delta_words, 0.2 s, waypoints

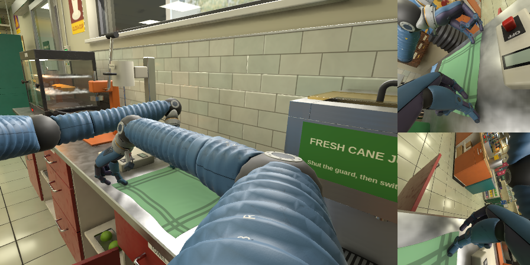R -282 385 724, 4 92 38, -100 4 -1, 25, tips 15 12 144, 14 70 142, 6 35 80, -9 31 71. L -99 386 889, 17 98 2, 5 -3 100, 22, tips 16 -14 144, 14 -67 142, 6 -35 80, -8 -31 70. Camera 1301, 0 27 96, 100 -1 0

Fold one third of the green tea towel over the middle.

R right 7 down 3 away 1 tipright 1 close 21t499514500i501488500m500499500r500500500 L down 3 near 5 tipaway 0 close 22t500472499i503525493m501501498r500500497
